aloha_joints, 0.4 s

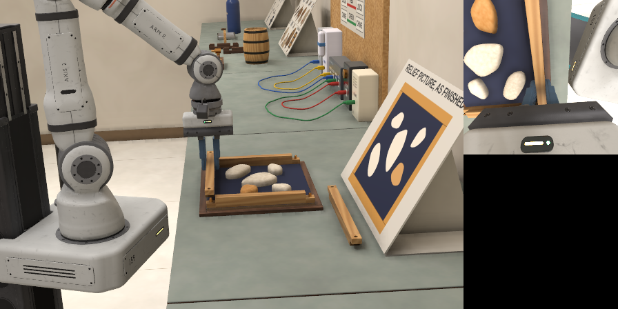R joints -31 -9 140 -1 49 103, 299 141 43, 0 -1 -100, -95 -31 0, 17. Torso joints 312. Camera 816 -1291 533, -29 91 -30, 95 29 -5
[-0.540, -0.153, 2.449, -0.012, 0.847, 1.800, 0.15, 0.312]

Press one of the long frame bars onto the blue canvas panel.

[-0.547, -0.148, 2.453, -0.020, 0.838, 1.810, 0.08, 0.312]
